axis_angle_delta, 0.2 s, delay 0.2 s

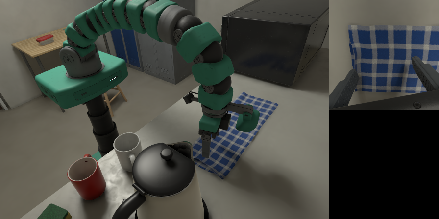R 736 9 949, -2 -3 -100, -27 96 -2, 92. Camera 974 -391 1438, -58 54 -61, 73 68 -10

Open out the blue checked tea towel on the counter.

position: 0.8 -0.2 0.7; rotation: -0.05 0.04 1.00 16.9; gripper: 7.5
